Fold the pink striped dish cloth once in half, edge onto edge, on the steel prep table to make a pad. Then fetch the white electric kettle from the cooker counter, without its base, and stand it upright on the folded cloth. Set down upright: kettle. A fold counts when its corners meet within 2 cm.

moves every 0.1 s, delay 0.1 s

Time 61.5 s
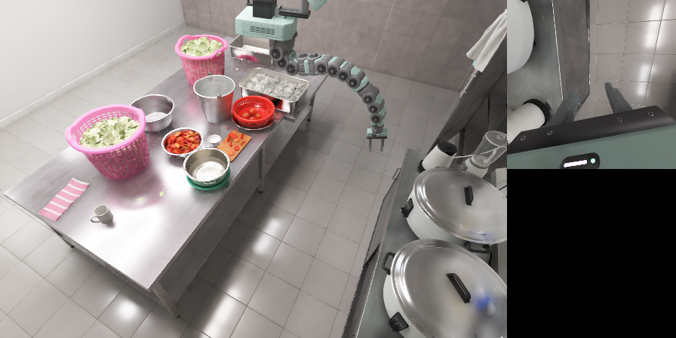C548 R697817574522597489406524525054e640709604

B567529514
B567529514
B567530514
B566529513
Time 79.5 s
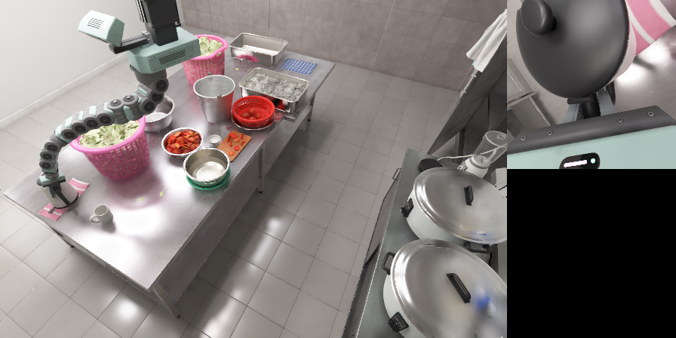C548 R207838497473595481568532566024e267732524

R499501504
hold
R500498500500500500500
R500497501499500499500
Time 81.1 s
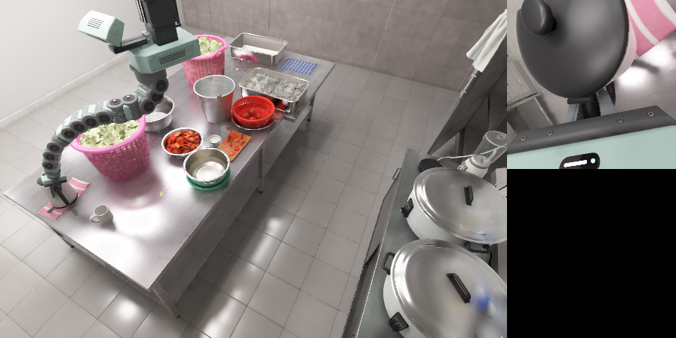C548 R207838498469593481567535565024e267732525

hold
hold
hold
hold
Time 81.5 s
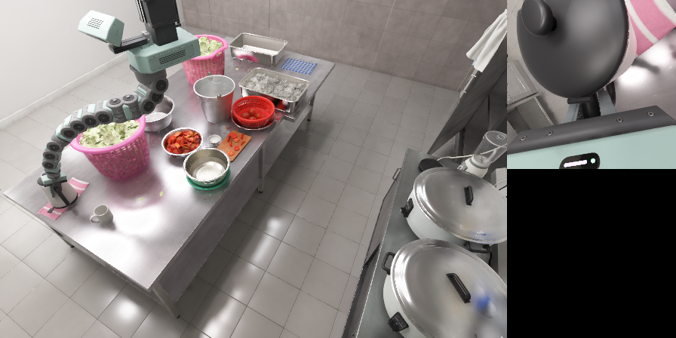C548 R207838499471594481568534565024e267731525

hold
R500495500500500501500
hold
hold
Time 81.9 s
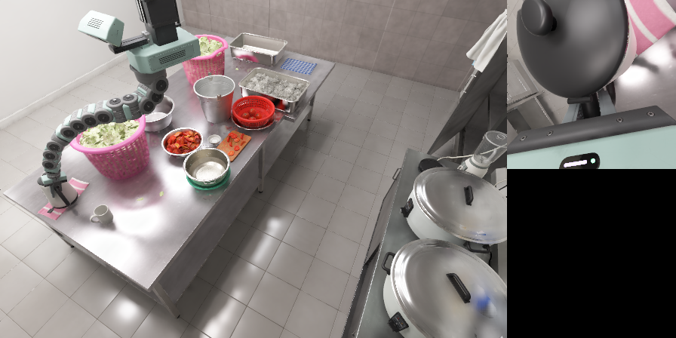C548 R207838499470593480568535565024e267731525

hold
hold
hold
R497500499501500500528
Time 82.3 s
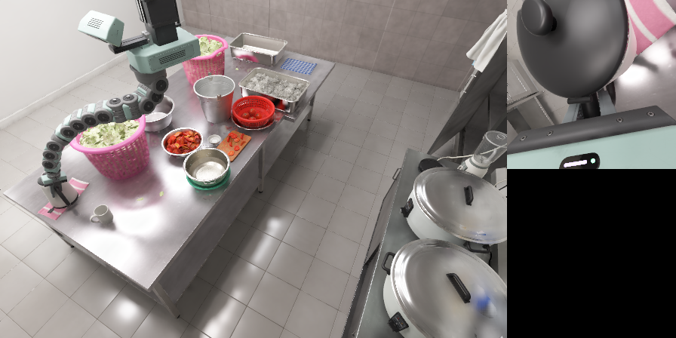C548 R207838498471594481568535565024e267731525

hold
hold
R501499501
hold
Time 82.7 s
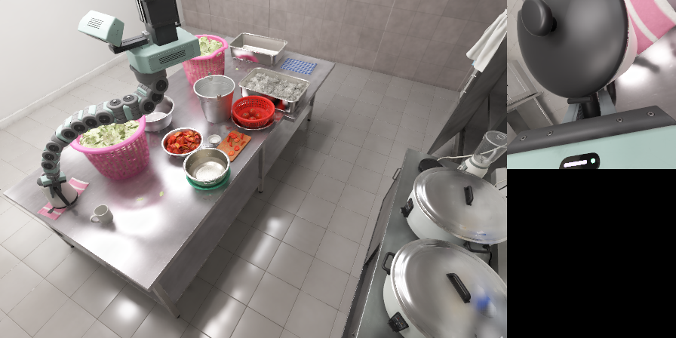C548 R206838498471594481568534565029e267732525

hold
hold
hold
R500500501
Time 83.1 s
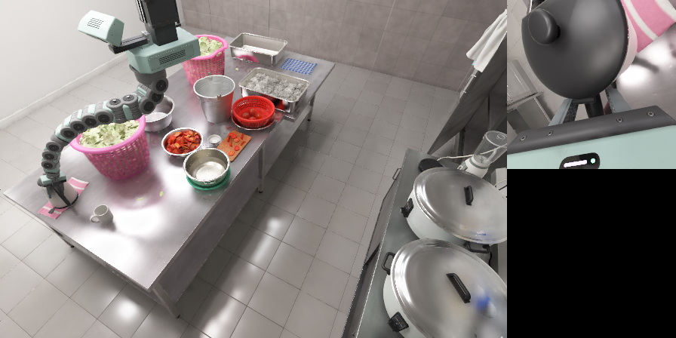C548 R207838498471594481568534565052e267731525

R501494502501499498500
R503487504502499497500
R505479505
R507473506e504469503
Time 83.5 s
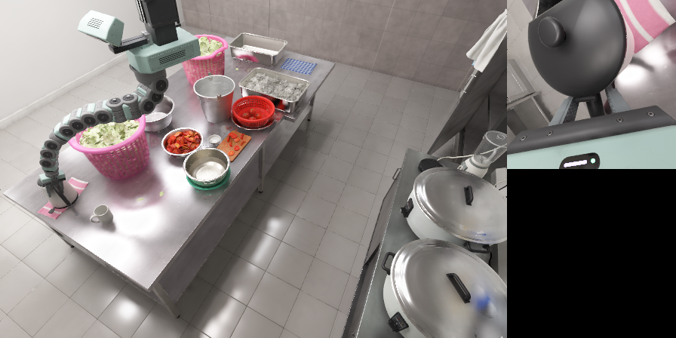C548 R207835499473595482568532566052e267729525

R509465506e510468504
R511462506
R509467493e515476495
R502475476e518495477
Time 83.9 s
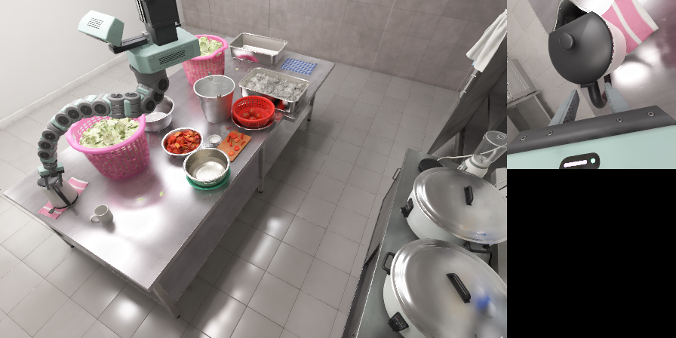C548 R211820502473594482568532566052e270715528

R497485463e518516464
R493492457
R494496460
R496498469
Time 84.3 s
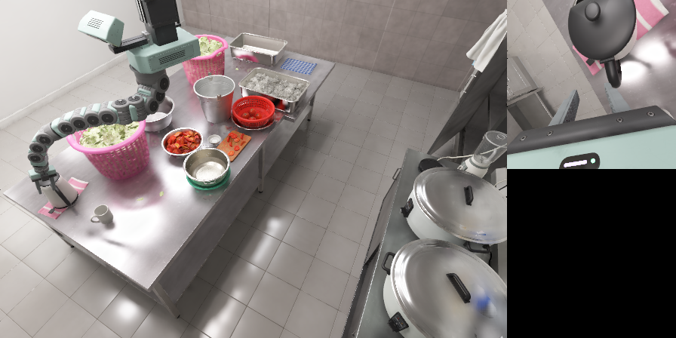C548 R209814487474595483568531566052e275718517

R498500484
R498499493
hold
hold
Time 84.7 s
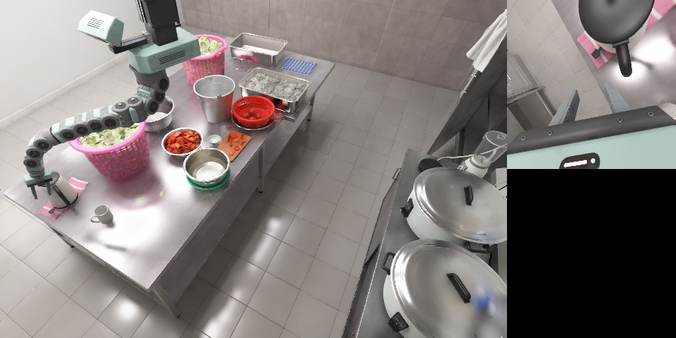C548 R209814480474595483568531566052e276722512

hold
hold
hold
hold
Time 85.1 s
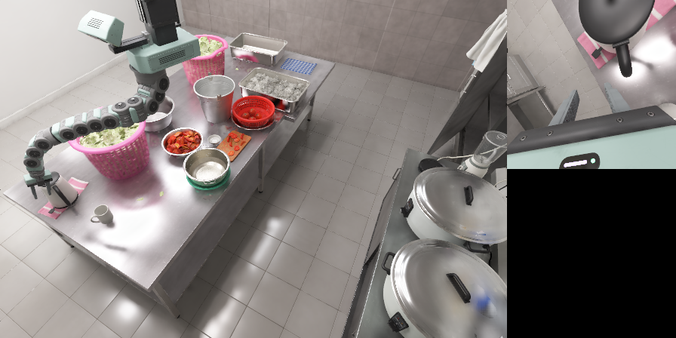C548 R209814480473595483568531566052e276722512

hold
hold
hold
hold
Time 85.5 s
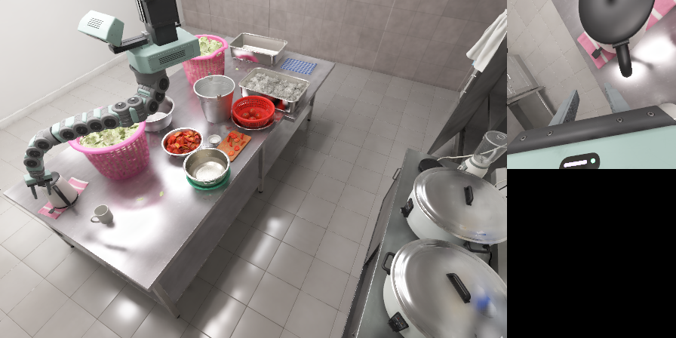C548 R209814480473595483568531566052e276722512

done
